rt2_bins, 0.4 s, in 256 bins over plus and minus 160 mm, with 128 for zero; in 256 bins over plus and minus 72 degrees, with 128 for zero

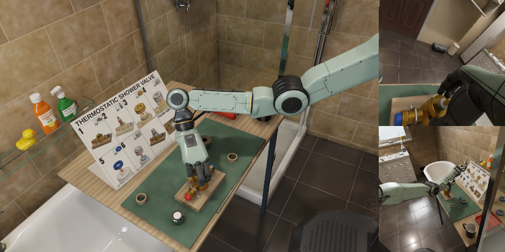R 640 291 921, 0 1 -100, -64 77 0, 53, tips 20 20 149, 30 92 150, 8 92 150, -14 48 80. Camera 342 872 1691, 36 -67 -65, -91 -41 -9

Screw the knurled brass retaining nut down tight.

0 128 128 128 128 128 129 156 128 132 128 128 125 128 128 124 128 128 128 128
